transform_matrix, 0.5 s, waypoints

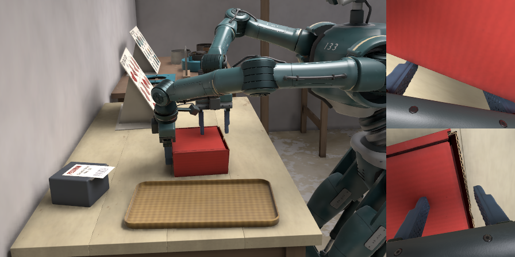R 442 -61 88, 0 0 -100, -100 0 0, 66. L 589 -9 47, 0 -34 -94, 1 94 -34, 90. Base. Camera 579 1367 538, -5 -95 -30, -100 6 -4
right matrix: -0.001 -1.000 0.003 0.442 -1.000 0.001 -0.005 -0.061 0.005 -0.003 -1.000 0.088; gripper: 0.066
left matrix: -1.000 0.006 -0.001 0.589 0.006 0.940 -0.341 -0.009 -0.001 -0.341 -0.940 0.047; gripper: 0.090
base: 0.000 0.000 0.000

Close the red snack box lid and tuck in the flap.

right matrix: 0.008 -0.974 0.226 0.439 -1.000 -0.009 -0.003 -0.042 0.005 -0.226 -0.974 0.086
left matrix: -1.000 -0.011 0.005 0.588 -0.012 0.940 -0.341 -0.007 -0.001 -0.341 -0.940 0.047
